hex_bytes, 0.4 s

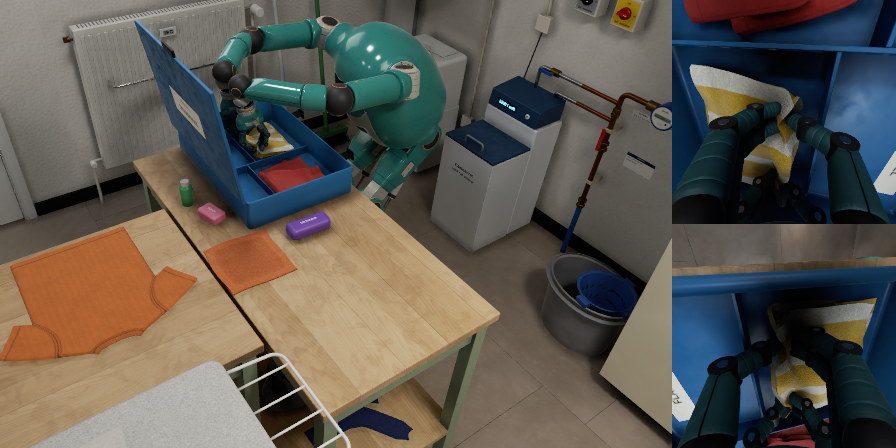R -278 1084 1764, 16 98 11, 81 -19 55, 6, tips 0 -9 142, 12 15 147, -12 13 146. L -216 1086 1673, 16 98 11, -82 19 -55, 3, tips 0 10 143, 12 -10 145, -12 -10 145. Base. Camera 1925, 3 64 77, 100 -4 0

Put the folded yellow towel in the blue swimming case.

7FB8037AD8838097FFC5880077B81A80086680F80086781080181679977F804804C3B80088081880077E80F800787813800800800
